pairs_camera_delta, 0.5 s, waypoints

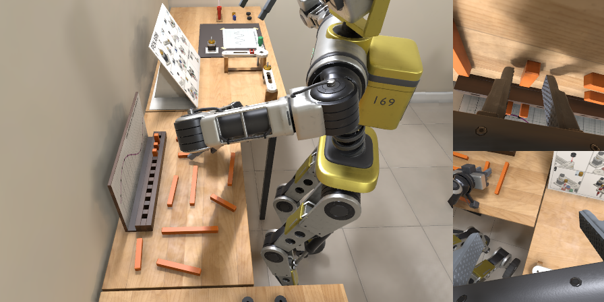R 84 -463 1054, -51 78 37, -47 -61 63, 110. L -116 2 1082, -70 56 44, 9 69 -72, 34. Base. Camera 769, 0 -72 -69

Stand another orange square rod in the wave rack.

R: position x=+0 y=+0 z=+0 | L: position x=+0 y=+3 z=+3 | base forward=+0 left=+0 turn_left=+0.0
